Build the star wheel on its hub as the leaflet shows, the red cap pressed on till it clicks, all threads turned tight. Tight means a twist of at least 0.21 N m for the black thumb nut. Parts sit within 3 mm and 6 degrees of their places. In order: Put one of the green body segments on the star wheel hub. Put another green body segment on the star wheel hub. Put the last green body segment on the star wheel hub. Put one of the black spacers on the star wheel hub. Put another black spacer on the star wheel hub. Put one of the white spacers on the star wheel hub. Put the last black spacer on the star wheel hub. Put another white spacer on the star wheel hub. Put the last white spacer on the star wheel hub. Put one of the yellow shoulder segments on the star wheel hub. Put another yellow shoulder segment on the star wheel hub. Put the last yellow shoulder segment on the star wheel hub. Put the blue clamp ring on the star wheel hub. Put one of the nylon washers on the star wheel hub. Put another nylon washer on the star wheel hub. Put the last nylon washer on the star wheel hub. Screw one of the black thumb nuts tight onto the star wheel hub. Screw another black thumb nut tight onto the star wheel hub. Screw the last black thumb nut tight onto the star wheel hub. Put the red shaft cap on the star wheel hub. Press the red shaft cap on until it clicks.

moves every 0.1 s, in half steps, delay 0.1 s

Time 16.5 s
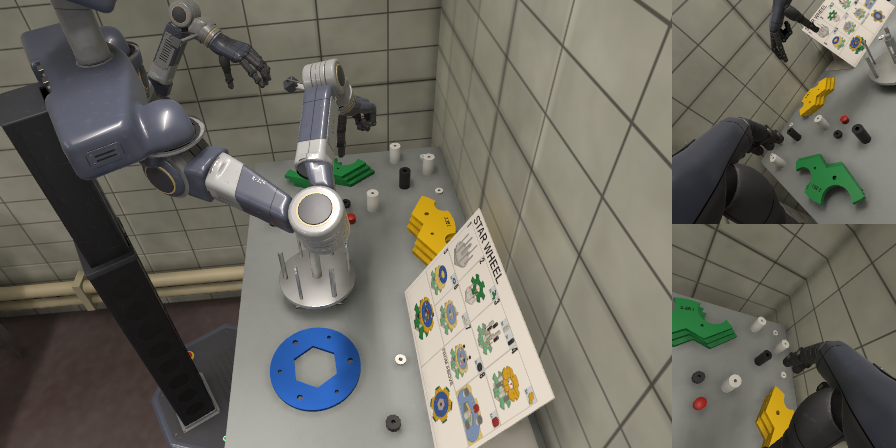C544 R493666492504600498544500590096t515488623i523606624m506606625r490540566l479539560e479639393 L420663561522597494413523544096t515512623i521394624m504394625r487393622l472396602e345681573

R471560579501482497500 L480514499e477492501
R470558582501480497500
R471558579499480498500
R471558579501480497500
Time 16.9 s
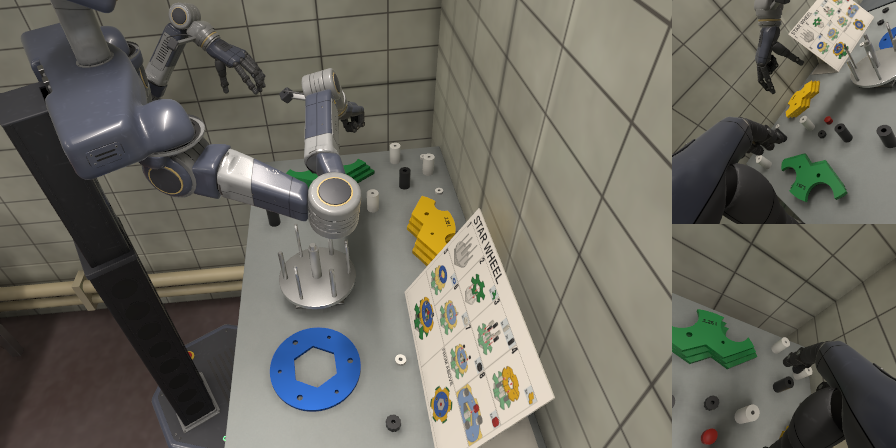C544 R487680510506600498531500595096t515488623i523606624m506606625r490540566l479539560e485644408 L417666560518598490415521548096t515512623i521394624m504394625r487393622l472396602e339680572

R471560579501480497500e508522571
R471560579501480497500 L498498497
R471558579502480499500
R471558579502480499500
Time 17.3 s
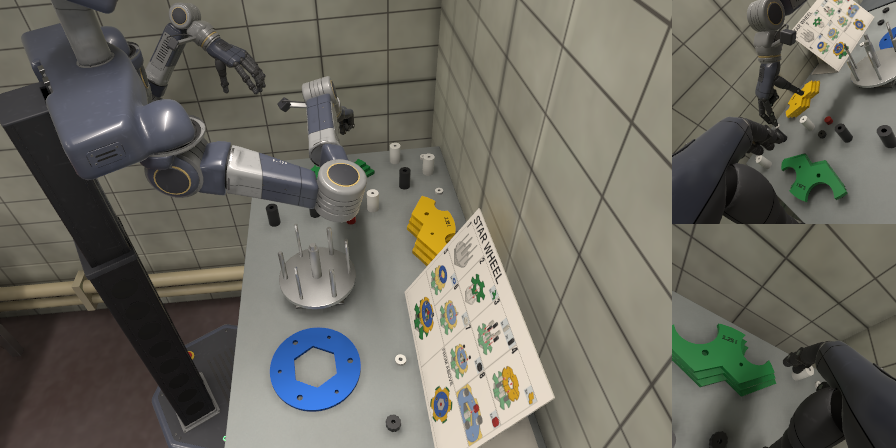C544 R481693528507600498516501599096t515488623i523606624m506606625r490540566l479539560e487650424 L417666560518598490415521548096t515512623i521394624m504394625r487393622l472396602e339680572

R471558579501480497500e490520576
R472558581502482496500e486518576
R472558581503482498500e480520578
R474558577502480499500
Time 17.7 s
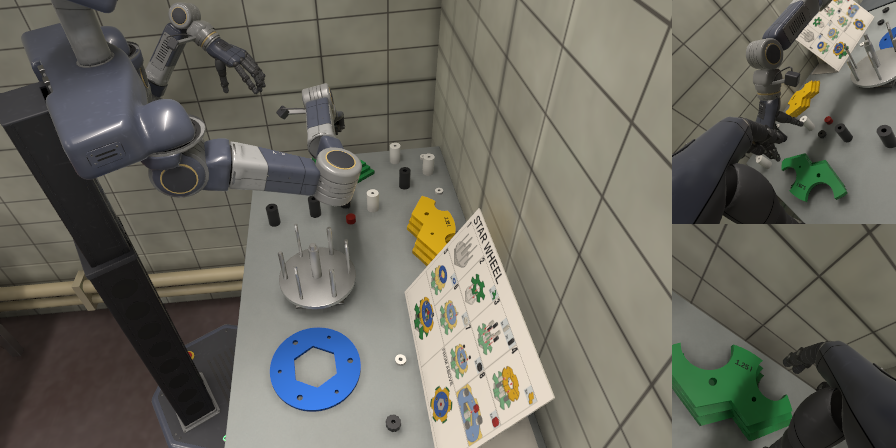C544 R475707546509600499501501600096t515488623i523606624m506606625r490540566l479539560e484655441 L417666560518598490415521548096t515512623i521394624m504394625r487393622l472396602e339680572

R476556566502480499500
R482552553503482498500
R489546531503488498500
R497536509502494499500 L499498496500502500500
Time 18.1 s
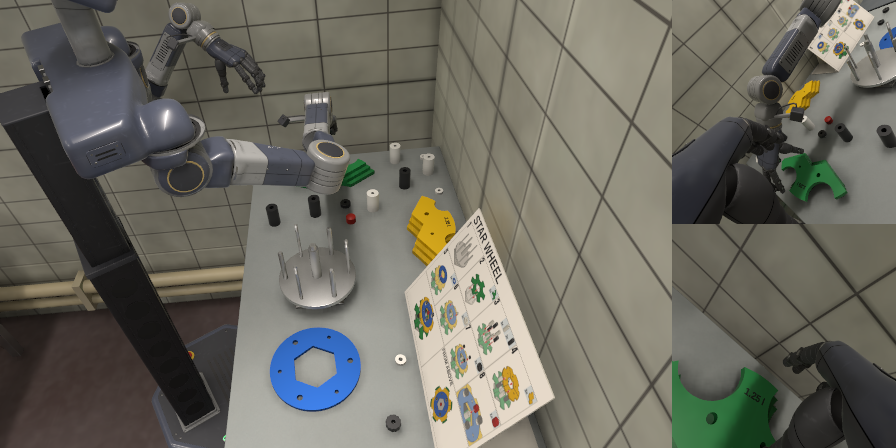C544 R470719560510599501486500599096t515488623i523606624m506606625r490540566l479539560e478660456 L417666561518598490415521548096t515512623i521394624m504394625r487393622l472396602e339680572

R501520497
L499498496500500500500
hold
R499498498
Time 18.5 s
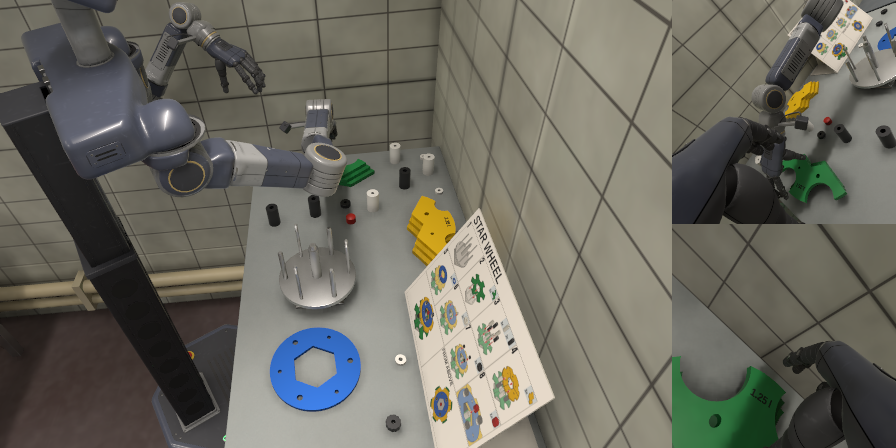C544 R470723561511599502485500599096t515488623i523606624m506606625r490540566l479539560e476662458 L417666560518598490415521548096t515512623i521394624m504394625r487393622l472396602e339680572

hold
hold
R498496497
R498496494 L498498494
hold
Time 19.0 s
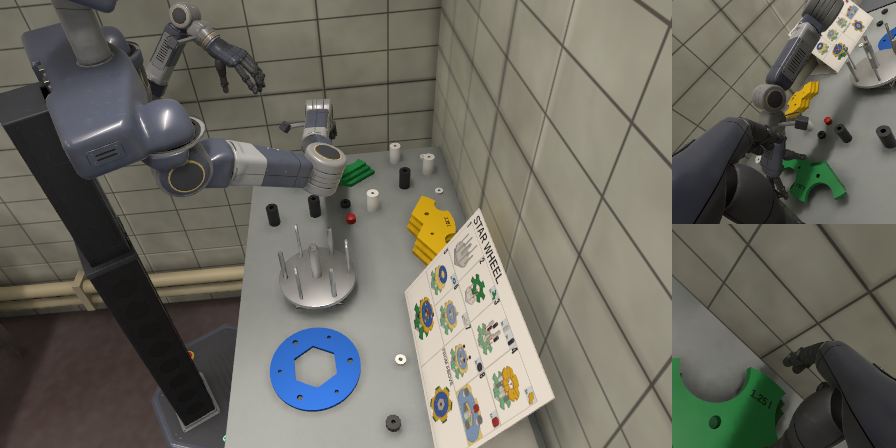C544 R470723561510599502485500599096t515488623i523606624m506606625r490540566l479539560e476662458 L417666560518598490415521548096t515512623i521394624m504394625r487393622l472396602e339680572

hold
hold
R498520497
R496540498e490514507
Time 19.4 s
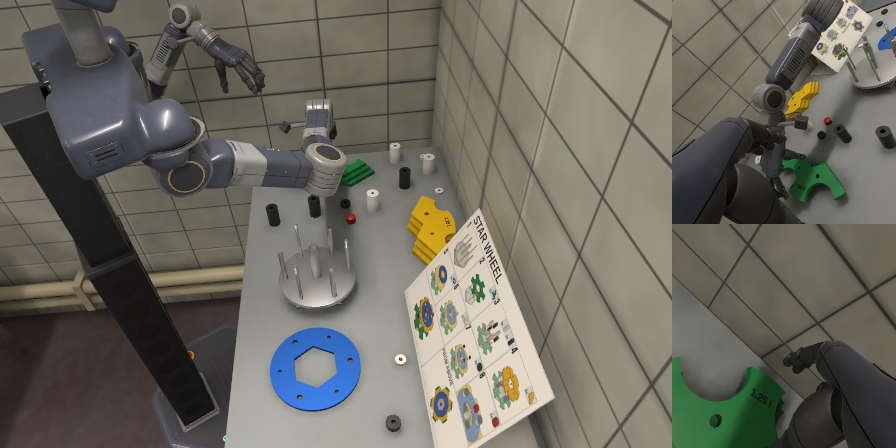C544 R470723561511599502485500599096t515488623i523606624m506606625r490540566l479539560e476662457 L417666560518598490415521548096t515512623i521394624m504394625r487393622l472396602e339680572

R496542498500498500500e490514507
R498536497e491514504
R499528496e491514504
R499520496e492510503
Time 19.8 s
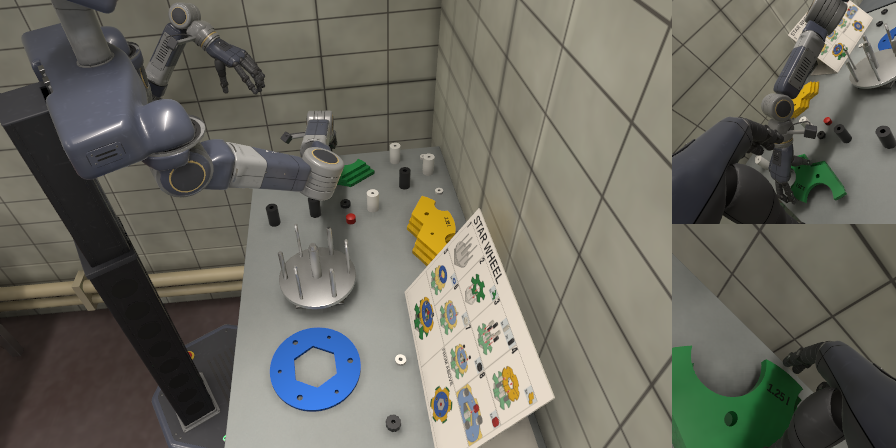C544 R469733561510599501484500599096t515488623i523606624m506606625r490540566l479539560e474665458 L417666560518598490415521548096t515512623i521394624m504394625r487393622l472396602e339680572

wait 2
R501498497
hold
Rt500504501i500493501m500496500
Ri500492501m500495500
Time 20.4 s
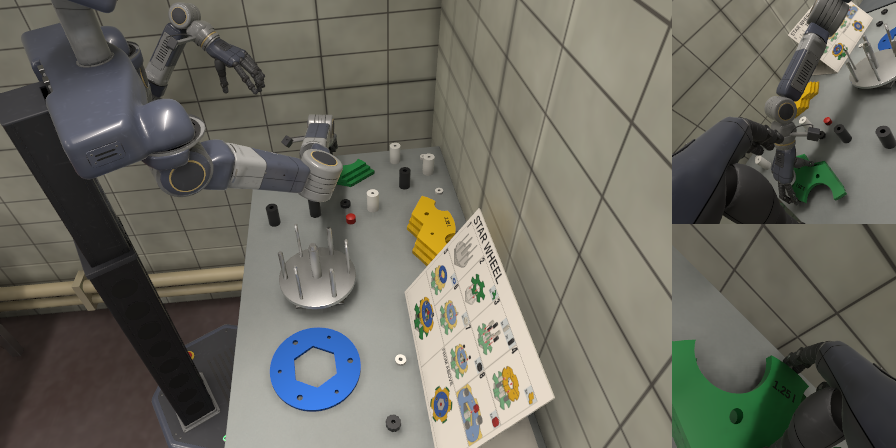C544 R470735561510599501484500599096t515488623i523605624m506606625r490540566l479539560e474667458 L417666560518598490415521548096t515512623i521394624m504394625r487393622l472396602e339680572

Rt500504501i501493501m500495500
Rt500503501i500500501m500495500
Rm500495500
Rt500504501i500498500m501500500
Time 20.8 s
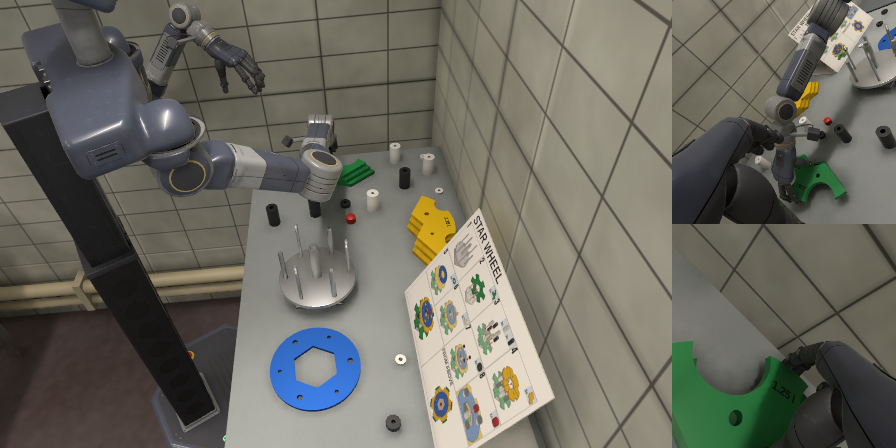C544 R470735561510599501484500599096t515489623i524602625m506600625r490540566l479539560e474667458 L417666560518598490415521548096t515512623i521394624m504394625r487393622l472396602e339680572

Rt500520504i500489502m500493501r500500498l500500498
Rt501537503i499481502m500485500r500500497
Rt502549500i498476502m500477499r500500497l501500497
R499494498i498476502r500500497
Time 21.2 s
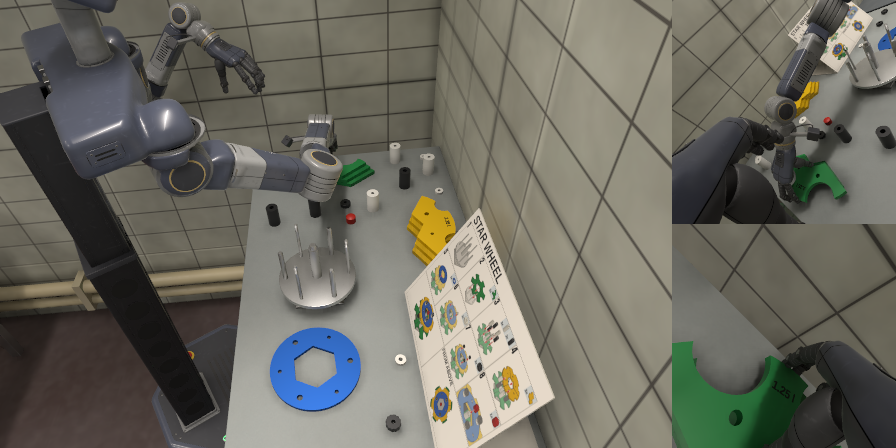C544 R470735561510599501484500599093t515492624i524600625m506600625r490540564l479539558e474667458 L417666560518598490415521548096t515512623i521394624m504394625r487393622l472396602e339680572

R499490498r500500497l501501497
R499478498i498475502r500500497
R498464494r500500497l500500498
R494442480501492502500t501546500r500500497l500500498
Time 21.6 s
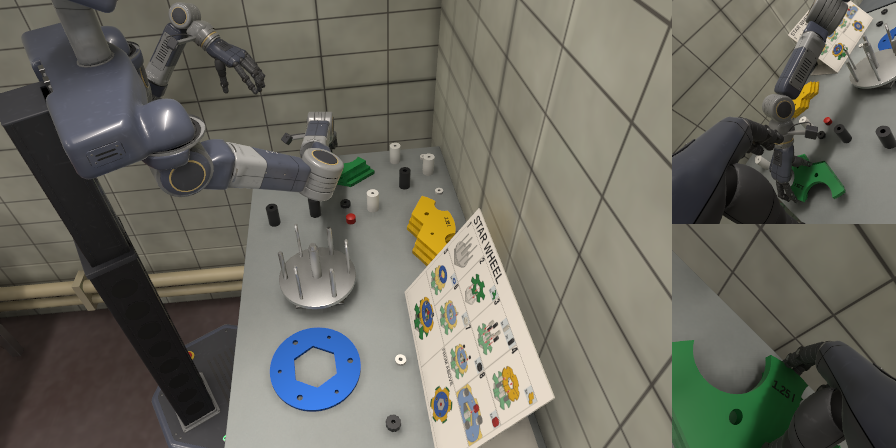C544 R470732561510599501484500599093t515493624i524600625m506600625r490540561l479540555e474666458 L417666560518598490415521548096t515512623i521394624m504394625r487393622l472396602e339680572

R492428462500482500500e527474465
R487428439500478500500r500501498l500501498e531474446
R481438419500478500500e529484428
R479448406500478500500e524490420
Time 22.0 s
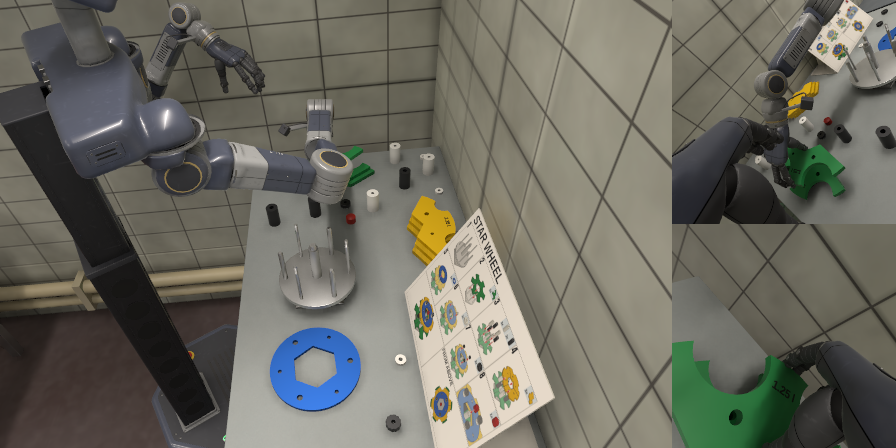C544 R467717551510599503472500596093t515493624i524600625m506600625r490540558l479540553e480661450 L417666560518598490415521548096t515512623i521394624m504394625r487393622l472396602e339680572

R478454402498478501500t502546500r499501499l500501499e517492417
R475460399498476501500e510494417
R475466399498476501500e504494416
R476468398498478501500r500501499l500501499e499494415
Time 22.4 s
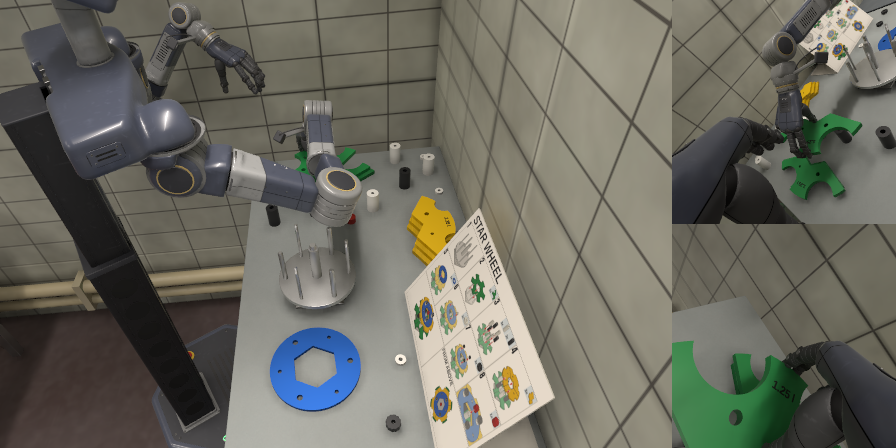C544 R463708531510599505456499590093t515492624i524600625m506600625r490541557l478541552e484660431 L417666560518598490415521548096t515512623i521394624m504394625r487393622l472396602e339680572

R476466398498478501500e493494416
R476466398498476501500e488492417
R475466399498476501500e483490420
R475466399498478501500e478490419
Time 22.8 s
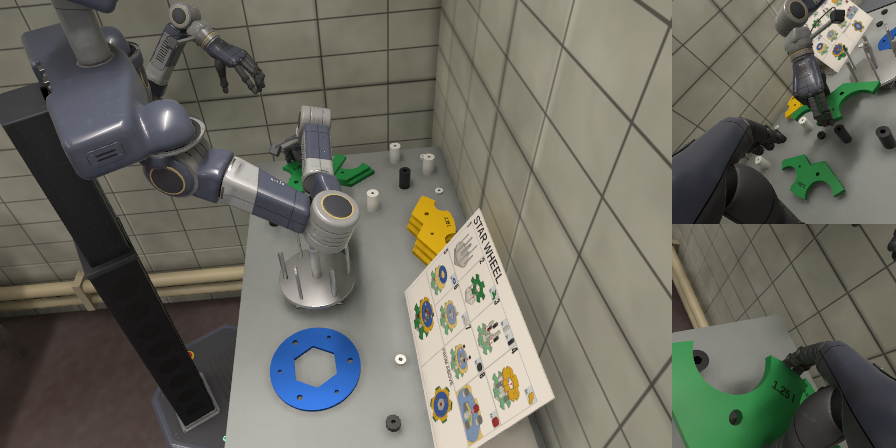C544 R458701509509599507441499581093t515492624i524600625m506600625r490542556l478542551e482658412 L417666560518598490415521548096t515512623i521394624m504394625r487393622l472396602e339680572

R476466398498478501500e471490419
R476468398498478501500e464490420
R476468401500476500500e459488424
R476468401500476500500e452488424 L499500498
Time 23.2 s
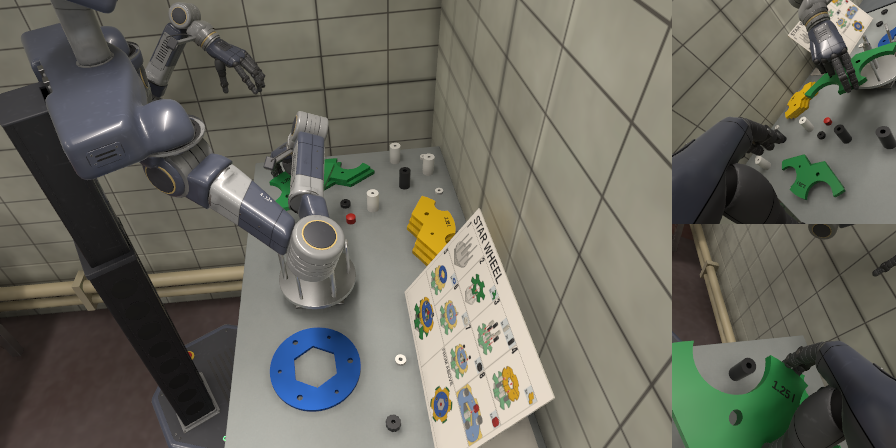C544 R453694487507599508429500570093t515492624i524600625m506600625r490542556l478542551e475656394 L417666560518598490415521548096t515512623i521394624m504394625r487393622l472396602e339680572

R476470398498478501500
R475478397498478501500
R476488401498478501500
R478510416498476501500
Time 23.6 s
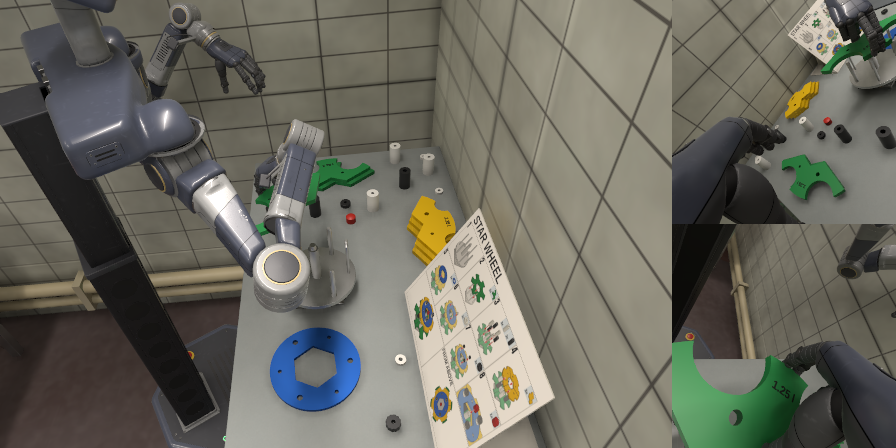C544 R448689465506599509418500557093t515492624i524600625m506600625r490542556l478542551e462655377 L417666560518598490415521548096t515512623i521394624m504394625r487393622l472396602e339680572

R483530434498478501500e445506464
R490538463498484501500
R496536486
R499522498
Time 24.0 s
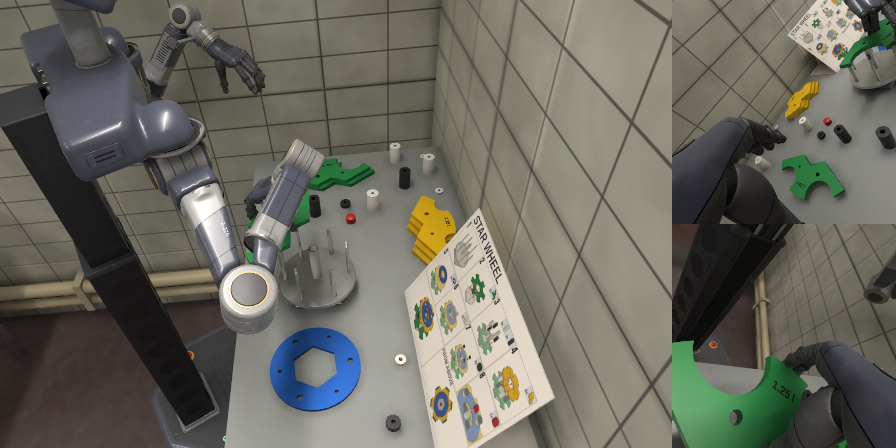C544 R445695454504599510411500546093t515492624i524600625m506600625r490542556l478542551e450657368 L417666560518598490415521548096t515512623i521394624m504394625r487393622l472396602e340680572

R499508498500498500500
R497500499
hold
Rt502545500m499477499r500501500l502498504
hold
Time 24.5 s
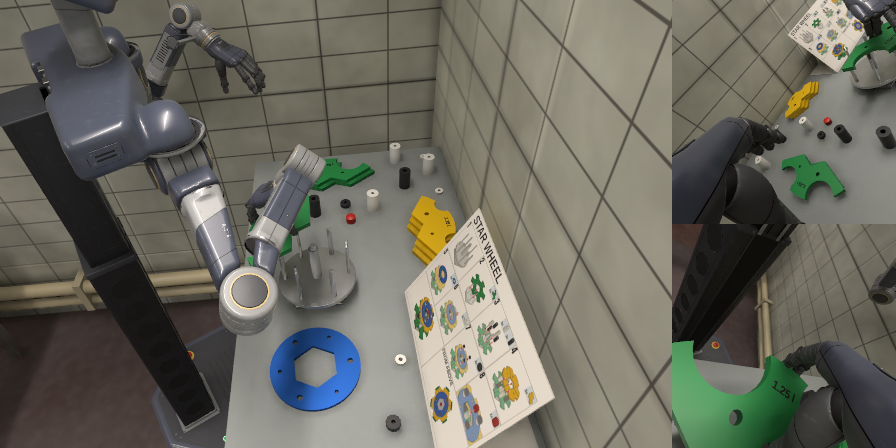C544 R445697454504599510411499545093t515492624i524600625m506600625r490542556l478542551e449658368 L417666560518598490415521548096t515512623i521394624m504394625r487393622l472396602e339680572

Rl501498504
Ri499476502l501498503
Rl502498503
Rl502498503
Rl502498503
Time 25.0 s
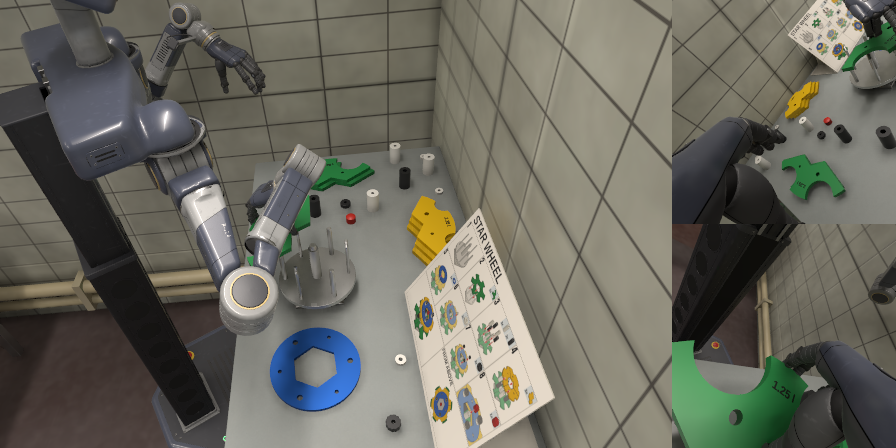C544 R445697454504599510411499545093t515492624i524600625m505599626r490543556l480538557e449658368 L417666560518598490415521548096t515512623i521394624m504394625r487393622l472396602e339680572

hold
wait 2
R500506500499502496500
R499512503498504494500
R499514503
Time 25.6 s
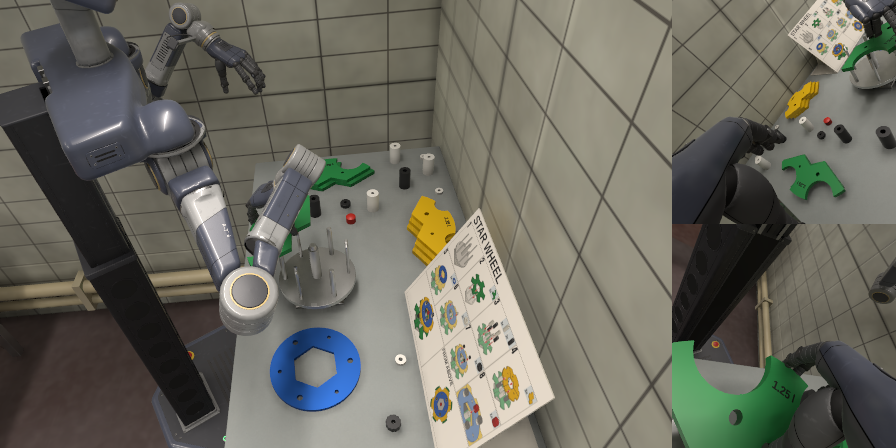C544 R445698454505599509411500545093t515492624i524600625m505599626r490543556l481536559e449659368 L417666560518598490415521548096t515512623i521394624m504394625r487393622l472396602e339680572

R498514501
R499514498
R499512498
R499506498
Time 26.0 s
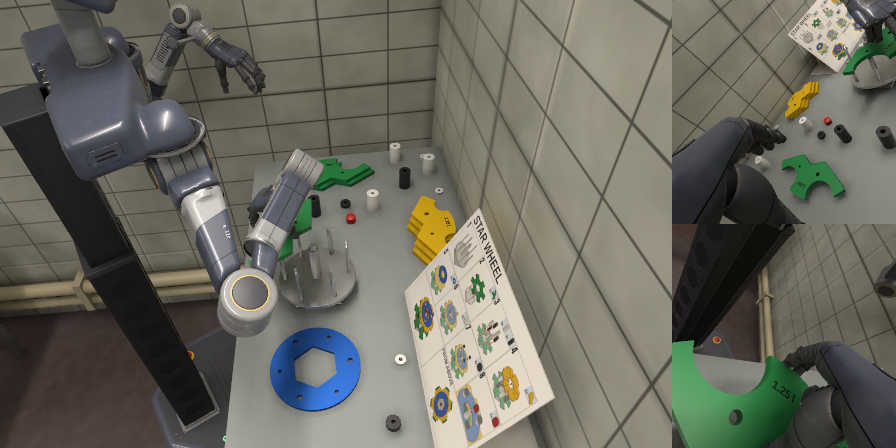C544 R446701455507599509411502546093t515492624i524600625m505599626r490543556l481536559e448660368 L417666560518598490415521548096t515512623i521394624m504394625r487393622l472396602e339680572

hold
hold
R497504499
R497512499
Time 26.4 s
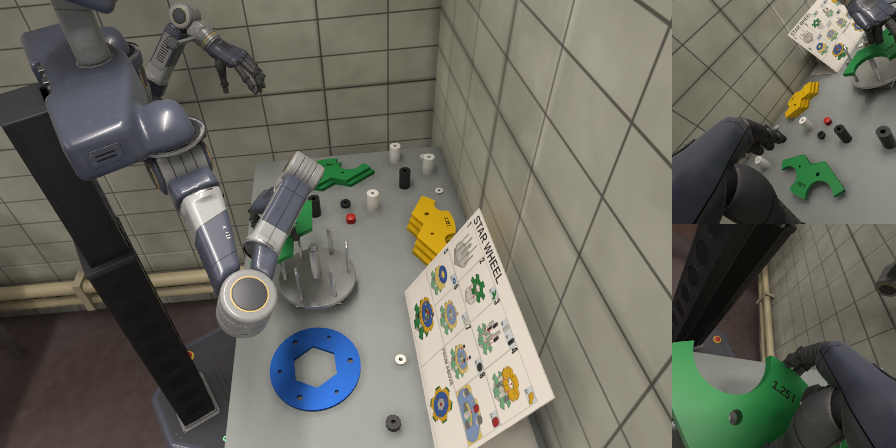C544 R446702455507599509411502546093t515492624i524600625m505599626r490543556l481536559e448660369 L417666560518598490415521548096t515512623i521394624m504394625r487393622l472396602e339680572

R499516498
R499518498
R497530499
R499542498
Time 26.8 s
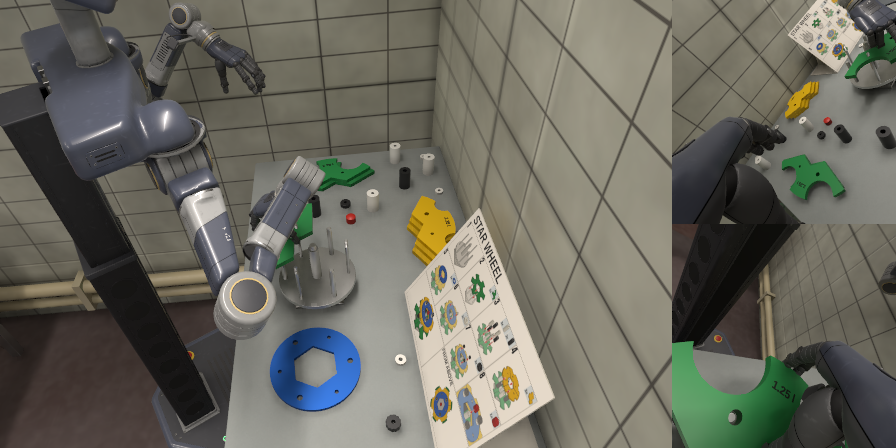C544 R446706455507599509411502546093t515492624i524600625m505599626r490543556l481536559e447662369 L417666560518598490415521548096t515512623i521394624m504394625r487393622l472396602e339680572

R499554498e488512500
R497562499e489514502
R497558499
R497546499
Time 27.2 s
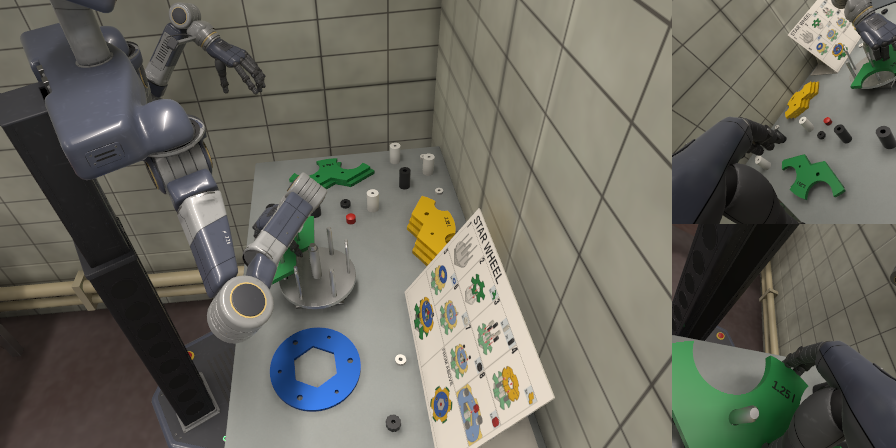C544 R446718455507599509411502546093t515492624i524600625m505599626r490543556l481536559e444665369 L417666560518598490415521548096t515512623i521394624m504394625r487393622l472396602e339680572

R496532501
R496522501
R497516499
R497514499
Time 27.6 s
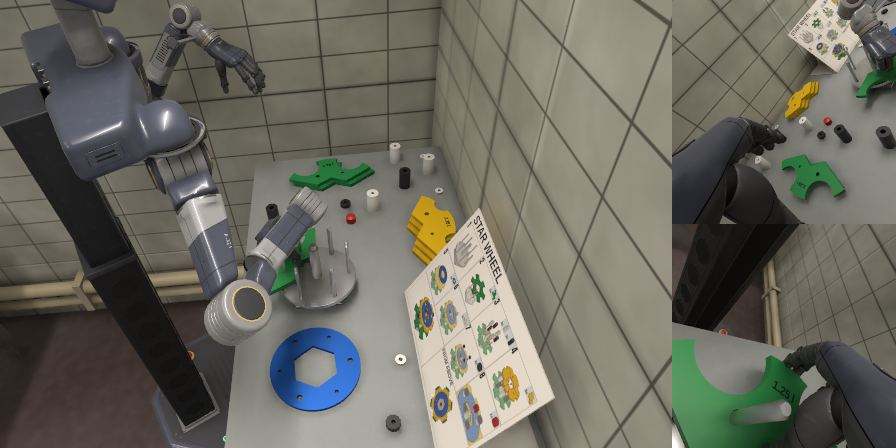C544 R445726455507599509411502546093t515492624i524600625m506599626r490543556l481536559e443668370 L417666560518598490415521548096t515512623i521394624m504394625r487393622l472396602e339680572

R497508499
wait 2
R497500499t501523503i499488502m500489500l500499501
Rt501500500i500500501m500499500l500501500
Rt500499500i500502500m500501500l500501500
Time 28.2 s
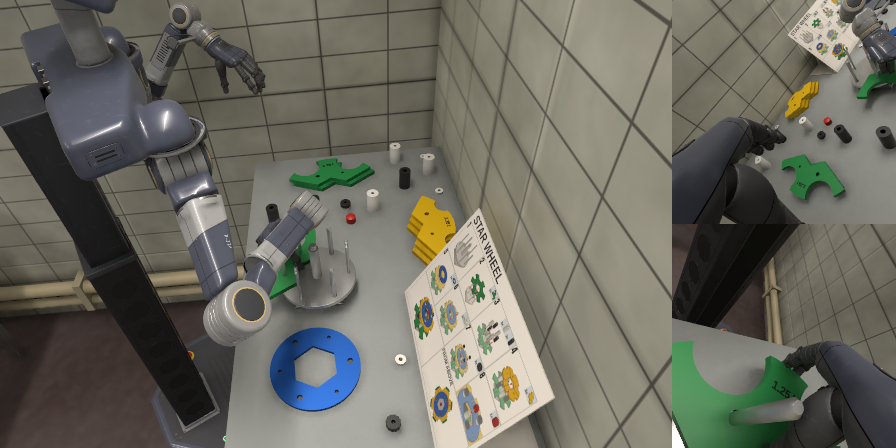C544 R445728455507599509411502546093t515492624i524600625m506599626r490543556l481536559e442669370 L417666560518598490415521548096t515512623i521394624m504394625r487393622l472396602e339680572

Rt500498500i500502500m500503500l501500500
Rt500499499i500502499m500504500
Ri500503499m500504500
Ri500503499
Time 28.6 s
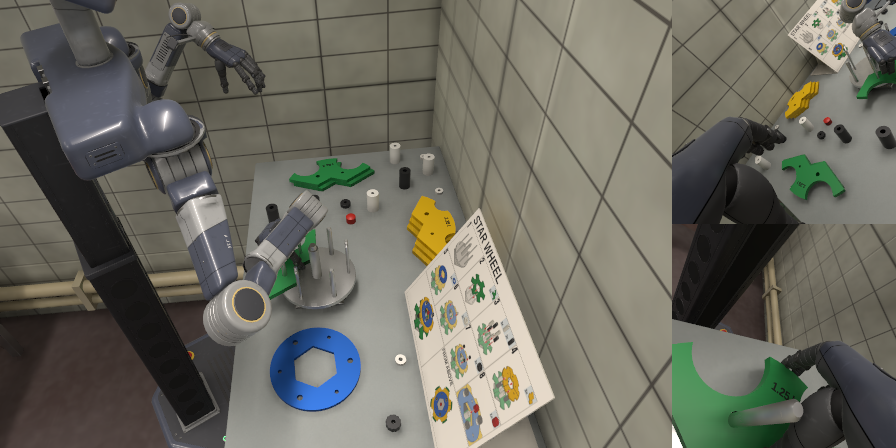C544 R445728455507599509411502546096t515488623i524602626m506602626r490543556l480536559e442669370 L417666560518598490415521548096t515512623i521394624m504394625r487393622l472396602e339680572

R499498498i500504499
R499484498t500500501
R499464498i500501500
R497440499m500501500r500498503l500501500
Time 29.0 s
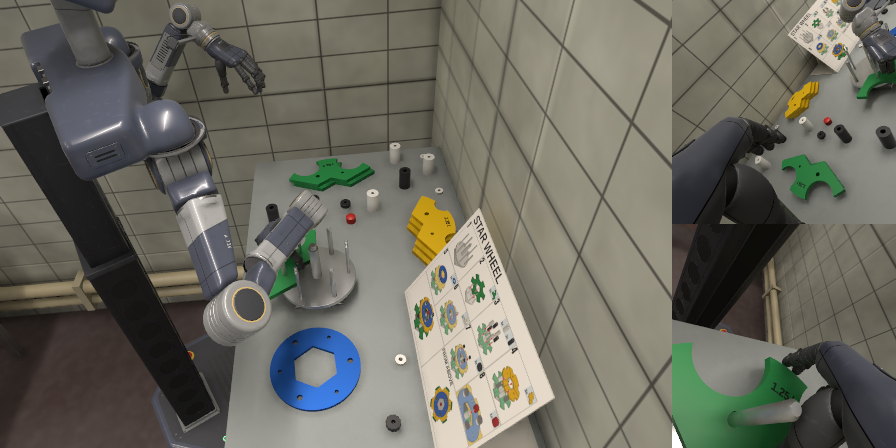C544 R445727455507599509411502546096t515488622i524605624m506604626r490543556l481536559e442668370 L417666560518598490415521548096t515512623i521394624m504394625r487393622l472396602e339680572

R497416499i499500500m500502500r500497504
R498402501500504500500i500501500r500498507l499502501
R501398504500508500500
R505406526500514500500m501500500r500500504e547472512
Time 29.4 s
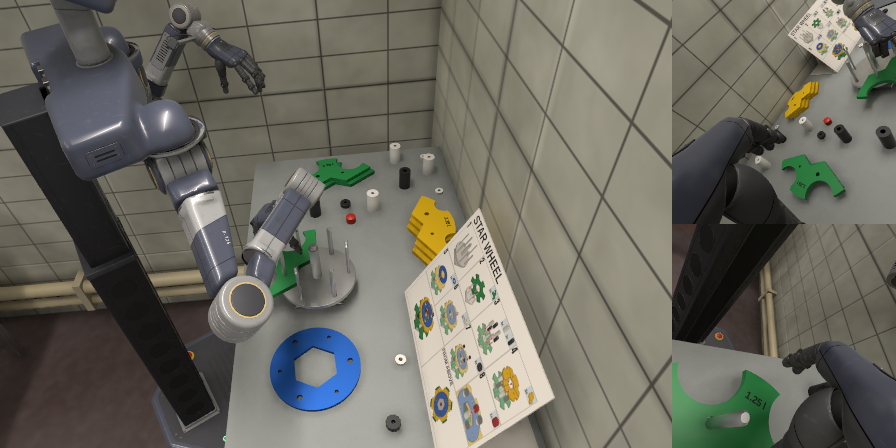C544 R445710455507599509412502547096t515488623i524605625m506606626r490540560l480537560e445664369 L417666560518598490415521548096t515512623i521394624m504394625r487393622l472396602e339680572

R512422554500520500500r500500502l500501500e572474534
R520448578501522502500r500500502e585484557
R524478594501522502500r500500502e587494570
R525504601500524500500
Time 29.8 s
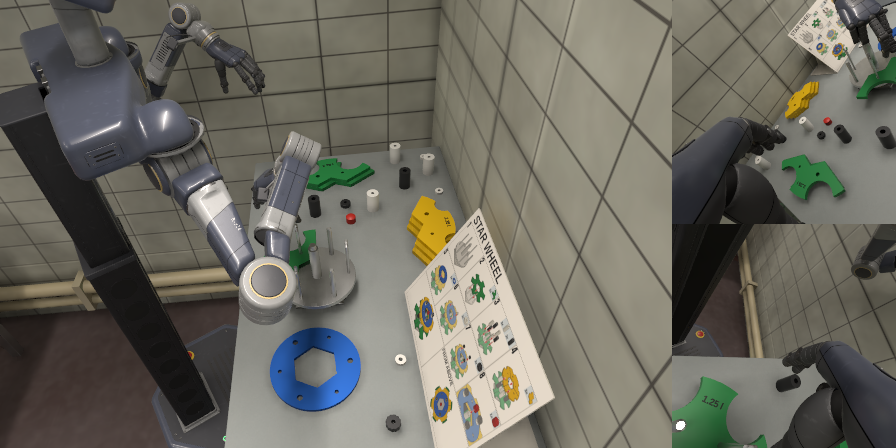C544 R448693465508599508419502558096t515488623i524605624m507606626r490540565l479538560e459658375 L417666560518598490415521548096t515512623i521394624m504394625r487393622l472396602e339680572

R525518601500524500500
R524526599503522501500
R523530597503522501500
R525532596502524499500e536508580
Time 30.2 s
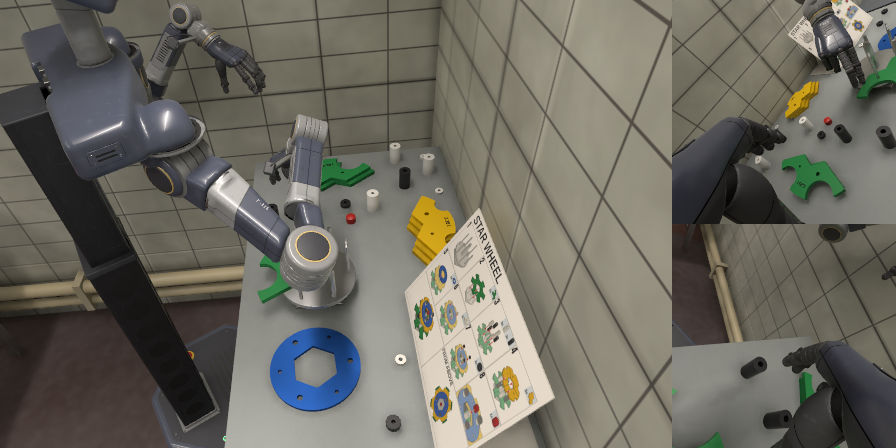C544 R454696488508599506430501571096t515488623i524605624m507606626r490540566l479538560e473660393 L417666560518598490415521548096t515512623i521394624m504394625r487393622l472396602e339680572

R526534598502524499500e531504580
R526534598502522499500
R526534598502522499500
R526534598502524499500
